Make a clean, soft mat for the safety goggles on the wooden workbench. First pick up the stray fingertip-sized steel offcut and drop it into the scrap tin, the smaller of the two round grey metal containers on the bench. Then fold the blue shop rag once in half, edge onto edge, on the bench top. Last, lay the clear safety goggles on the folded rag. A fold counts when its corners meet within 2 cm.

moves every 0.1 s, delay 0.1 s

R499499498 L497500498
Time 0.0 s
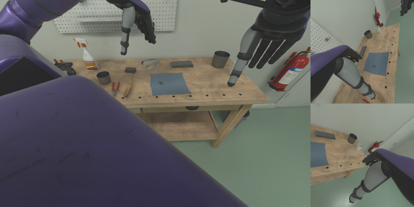C546 R593567368500600500569500573168t526482716i537682718m507683719r478684713l451681680e647499248 L481559421499600501431500427168t526519716i537318718m507317719r478316713l451319680e348541382

R499499499 Li499500500m500503500
R499499499 Li496500500m500534497r500518502l500504502
Li493500499m501576474r501572489l503539511
Li492500499m503591433r503601448l510593492
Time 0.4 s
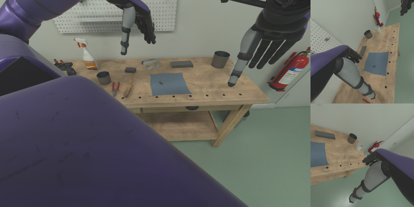C546 R593567368500600500569500573168t526482716i537682718m507683719r478684713l451681680e647499248 L481559421499600501431500427162t526519716i534318718m507343717r478331714l451324682e348540381

Lm503562427r504582408l512603443
Li497500500m503524452r504535428l508561421
Li499500500l502514443
Lm500501490l500499480
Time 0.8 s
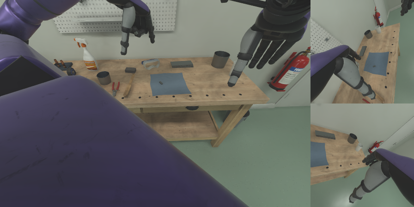C546 R593567368500600500569500573168t526482716i537682718m507683719r478684713l451681680e647499248 L481559421499600501432500427122t526519716i527317717m511424639r482431624l463435619e348540381

Lt500499500i500501500m500500492r500498493l501498491
L499506502500501500500t500491501i500506501l501498495e498479496
L503516507500502500500t500486502i500513501
L508529514499503500500t500485501
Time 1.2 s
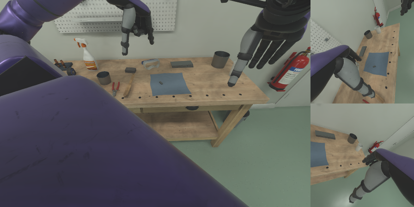C546 R593567368500600500569500573168t526482716i537682718m507683719r478684713l451681680e647499248 L482561422499600501431500428110t527512717i527330721m511424630r483429617l463432605e348541382

L512538520500504499500t500487500r500500499
L514542523500505499500t499490500i499507499e501478499
L515543524501505498500t499489500i499510500e504472500
L515540524502504497500t500489500i500510500e506465500
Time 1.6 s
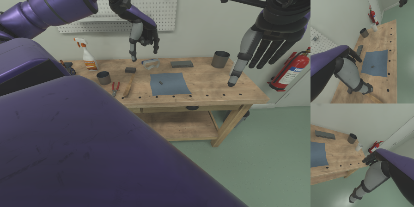C546 R593567368500600500569500573168t526482716i537682718m507683719r478684713l451681680e647499248 L488577431496600498425496434087t526496718i526340720m511424630r483429616l463432605e348537381

L514537521503503496500t500490500i500510500e509468502
L514535521503502495500t500490500i500510500e514469505
L516537522503503494500t500491500i500510500e522461507
L518539523503503494500t500491500i500510500e531453509
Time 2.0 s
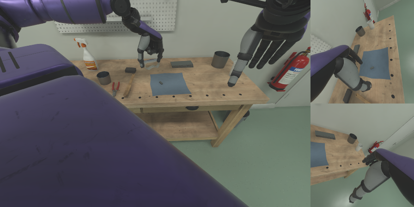C546 R593567368500600500569500573168t526482716i537682718m507683719r478684713l451681680e647499248 L496594441495600497421495439067t526482718i526354720m511424630r483429616l463432605e353520382

L517539523504503494500t500491500i500511500e539455512
L516539523504503494500t500491500i500512497e543464515
L513538522504503494500t500491497i500513488e539484519
L511538520504502495500t500491491i501511483e532505523
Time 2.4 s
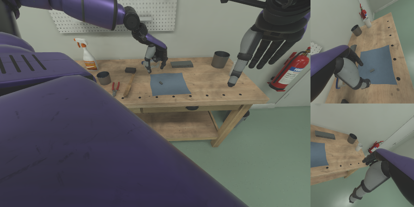C546 R593567368500600500569500573168t526482716i537682718m507683719r478684713l451681680e647499248 L504612450496600497416495446047t526470718i526370717m511424630r483429616l463432605e368499385

L509538516504501495500t501491486i503511483e528513523
L506537511503500495500t500496491i502510490e525513520
L503532505t500501499i502510496
L500526502t501498498i501506499
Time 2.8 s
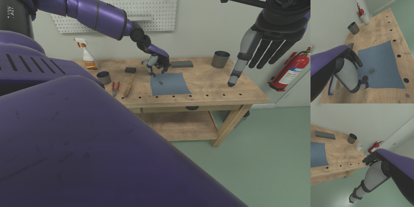C546 R593567368500600500569500573168t526482716i537682718m507683719r478684713l451681680e647499248 L509629456497600497414496448030t527460705i529385698m511424630r483429616l463432605e378501393

L499515500t503487491i500501500
L498505499t501490494i500505498m500500498r500500498l500500498
L498499499502500498500t500501497i500502500m500499500r500501500l501500500
Lt501495497m500500501r500500501
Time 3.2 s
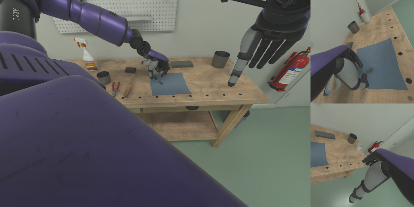C546 R593567368500600500569500573168t526482716i537682718m507683719r478684713l451681680e647499248 L509635457500600499415499448018t528451699i530390697m511424628r483430615l463432603e380503394

Lt501496498i501505499m500500499r500500499l500500499
Lt501486495i502515494m500500495r500500495l500499496
Lt500499499i499499501m500500501r499500500l500500501
L498498498t500499500i499494503r500500502
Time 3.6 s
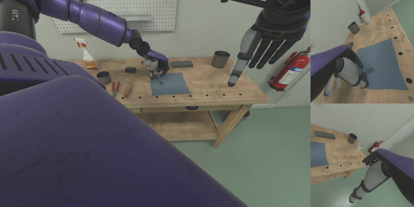C546 R593567368500600500569500573168t526482716i537682718m507683719r478684713l451681680e646499248 L509635457501600500415500448006t529443695i531399694m511424625r483430613l463431601e379504394

L497497498
L497497498
hold
hold
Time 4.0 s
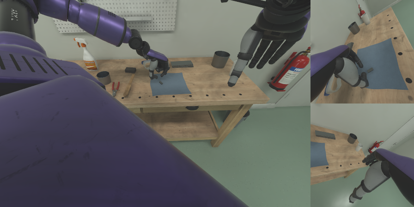C546 R593567368500600500569500573168t526482716i537682718m507683719r478684713l451681680e647499248 L509634457501600500415501448011t529445696i530391698m511424630r483430616l463432605e378504394

hold
L504505494
L509511489500501500500
L511515487501502500500
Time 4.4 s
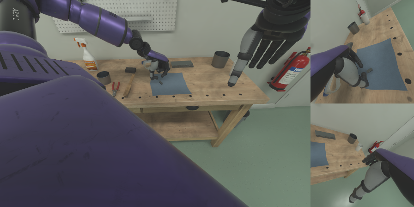C546 R593567368500600500569500573168t526482716i537682718m507683719r478684713l451681680e647499248 L511636456501600499415500448011t529445696i530391698m511424630r483430616l463432605e380503394

L509515488501502500500
L505514491
L501513495
L499508497
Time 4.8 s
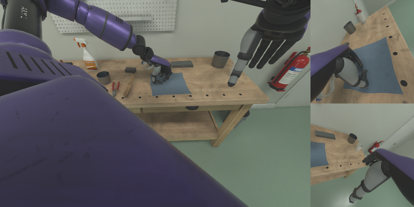C546 R593567368500600500569500573168t526482716i537682718m507683719r478684713l451681680e647499248 L514643452499600500413499450011t529445696i530391698m511424630r483430616l463432605e387502397

hold
hold
hold
Li499499500
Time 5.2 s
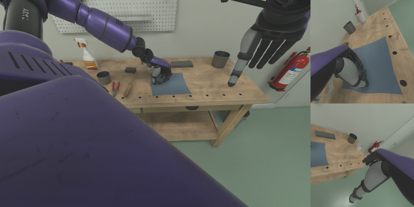C546 R593567368500600500569500573168t526482716i537682718m507683719r478684713l451681680e647499248 L514644452501600500413500450011t529445696i530391698m511424630r483430616l463432605e387503398

hold
L499500498
hold
hold
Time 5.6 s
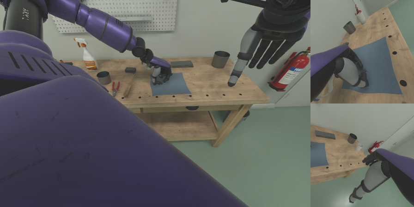C546 R593567368500600500569500573168t526482716i537682718m507683719r478684713l451681680e647499248 L514644452501600500413500450012t529445696i530391698m511424630r483430616l463432605e387504398

hold
L498501498
L498503498
L498505498
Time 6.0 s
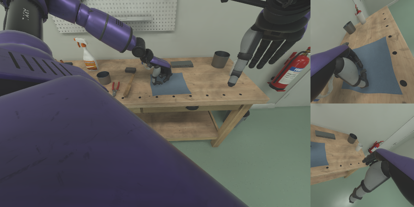C546 R593567368500600500569500573168t526482716i537682718m507683719r478684713l451681680e647499248 L514645452501600500413501450011t529445696i530391697m511424630r483430616l463432605e387504398

L500500498500500500500i499498501
L499499498i499498502
R500499499
hold
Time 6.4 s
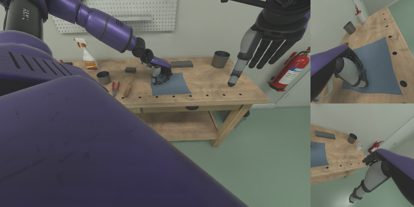C546 R593567368500600500569500573168t526482716i537682718m507683719r478684713l451681680e647499248 L515644452501600500413501450012t529445696i530391698m511424630r483430616l463432605e387504398

Li499498501
hold
Lt500499500i499499501
L497500499500499501500t500495500i500505501
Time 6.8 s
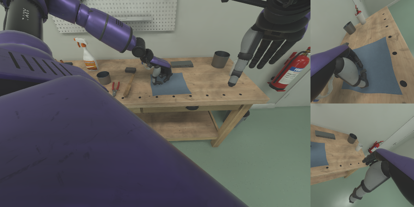C546 R593567368500600500569500573168t526482716i537682718m507683719r478684713l451681680e647499248 L515644452501600500413501450012t529445696i530391698m511424630r483430616l463432605e387504398

L497499500i500505500
L498499500500499502500t500496500i501506500
Li501506500
Lt500498500i501506500
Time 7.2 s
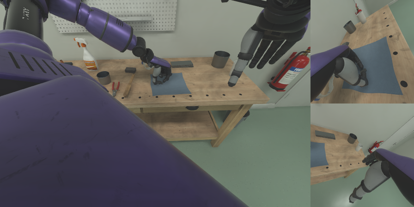C546 R593567367500600500569500573168t526482716i537682718m507683719r478684713l451681680e647499247 L514644452500600500414499449004t529440696i531396698m511424630r483430616l463432605e388503398

Lt500498500i500506500
R498499499 Lt500497500i500506500
Lt500501500i500506500
Lt500499499i500502499l501500499
